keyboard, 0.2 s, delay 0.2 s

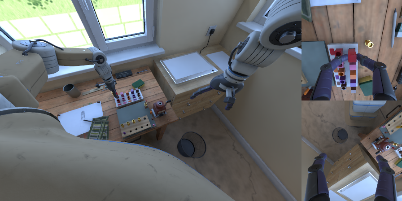R 255 372 228, 0 100 0, -93 0 37, 126, tips 0 -74 146, 0 74 147. L -258 603 438, 0 100 0, -37 0 93, 16, tips 0 18 145, 0 -15 145. Base. Camera 670, 0 84 54, 100 0 0

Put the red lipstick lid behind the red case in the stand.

L> x15
